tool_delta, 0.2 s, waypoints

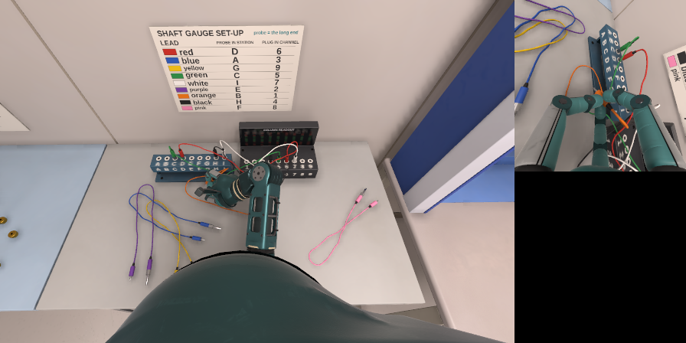R -149 659 404, -60 57 57, 49 -30 82, 4, tips 0 -4 146, 12 7 151, -11 7 151. Base. Camera 1646, 0 83 56, 100 0 0

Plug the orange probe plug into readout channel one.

R469532492491503473496t500500500i485492491m515492491 B500500500
